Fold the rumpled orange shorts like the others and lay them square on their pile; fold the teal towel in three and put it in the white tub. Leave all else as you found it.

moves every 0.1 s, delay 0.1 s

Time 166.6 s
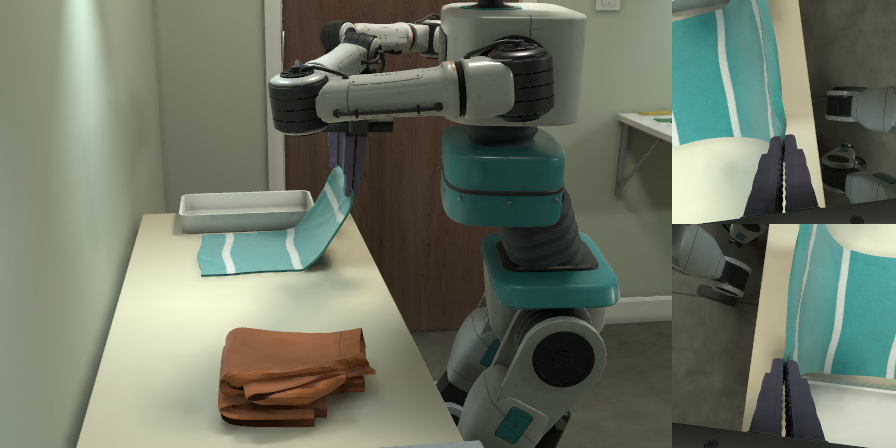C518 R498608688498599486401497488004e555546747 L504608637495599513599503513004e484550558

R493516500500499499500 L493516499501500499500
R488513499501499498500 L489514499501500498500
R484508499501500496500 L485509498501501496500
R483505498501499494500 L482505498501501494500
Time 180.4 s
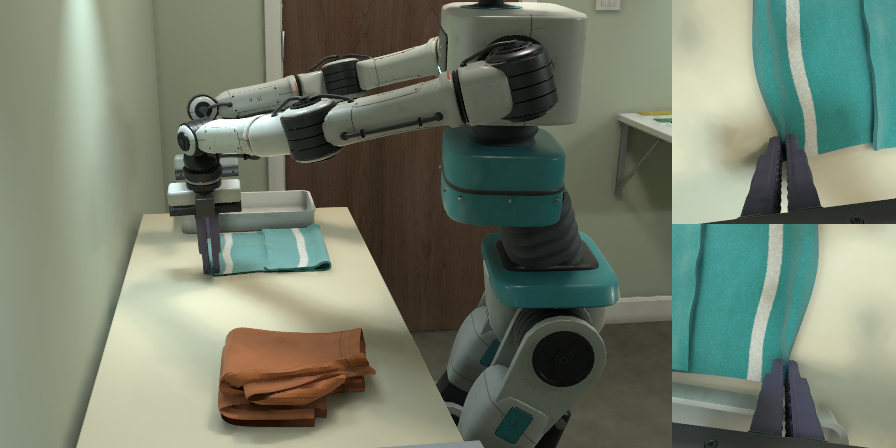C518 R432643682505599489401503487004e501563702 L438643631502599514599496512007e488562568

R501499501499500500500 L501499499500499500500
R502495501 L501495499500499501500
R502489501499501501500 L501489500500500502495
R502484500499501502500 L501484500500500502500
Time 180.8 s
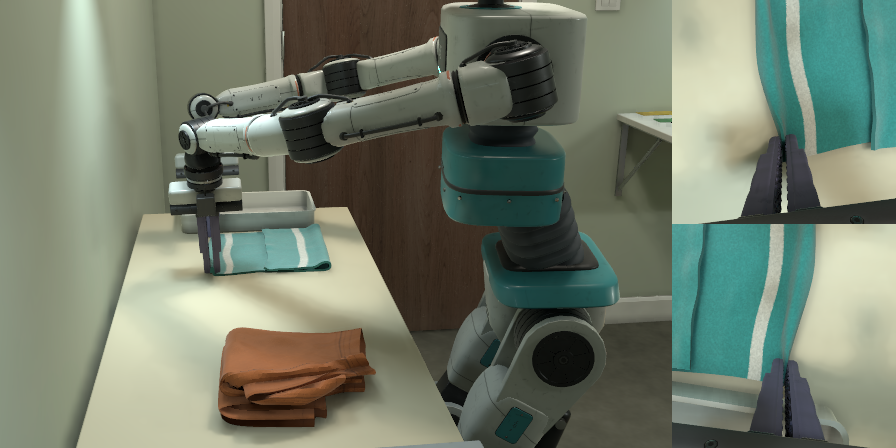C518 R432641682505599488401503487004e503562705 L439641631501599514599497513006e487561565

R503480500499500503500 L502481500499500502500
R504479501498500503500 L504480500499500503500
R507480501498500503500 L507480501500499504500
R510482501499501503500 L510482501500499504500
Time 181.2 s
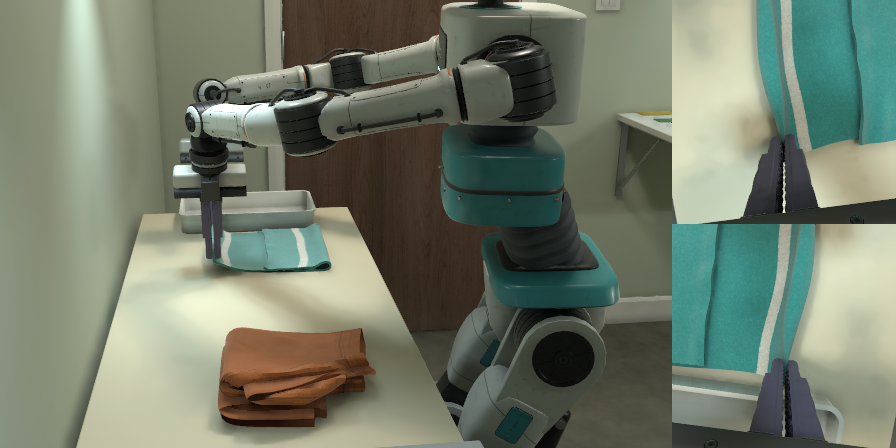C518 R434633682500599486401498487004e507559714 L440633631496599514599502513004e485557560

R512483501500501504500 L512483501499500503500
R514485502499500504500 L514484502499500503500
R515487502499500504500 L515486502499499504500
R516488502499501504500 L516488502499499505500
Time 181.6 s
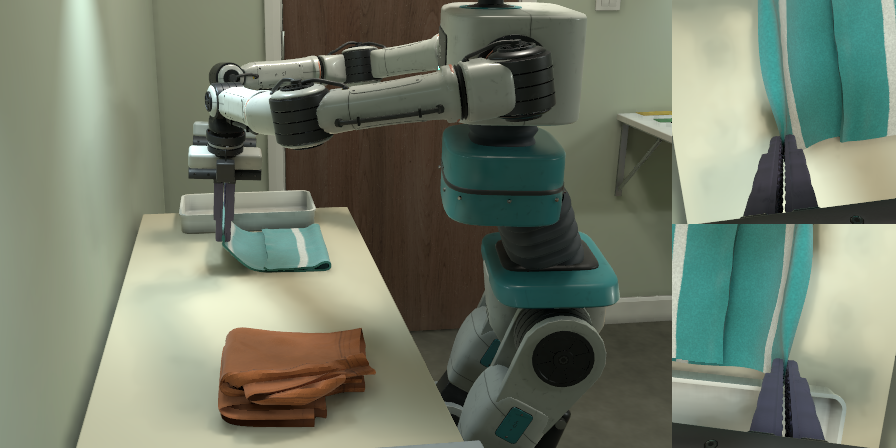C518 R440625683493599485401491488004e514558724 L446625632490599513599508514004e484553555

R517488502499501504500 L517489502499499504500
R518490502499500504500 L518490502499500504500
R519494502499500504500 L518493502499500504500
R519496503499501504500 L519497502500499504500
